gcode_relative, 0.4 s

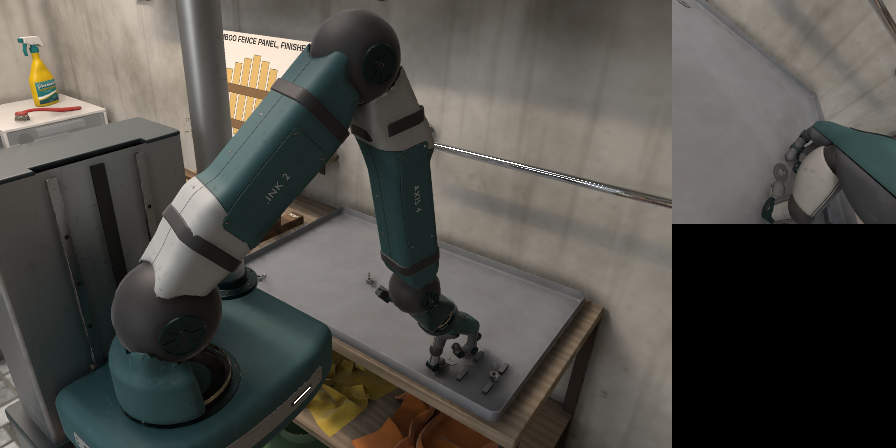R 198 441 1, 0 0 -100, 33 94 0, 20, tips 17 22 106, 17 72 108, 6 44 74. Base. Camera 503 -247 650, -57 68 -46, 77 64 0

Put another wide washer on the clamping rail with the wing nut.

G91 G1 X0.0 Y0.3 Z-0.7 A0.0 B0.0 C0.0 S13.0
M100 (thumb) 1.0 4.9 0.0
M100 (index) 1.0 -5.4 -0.3
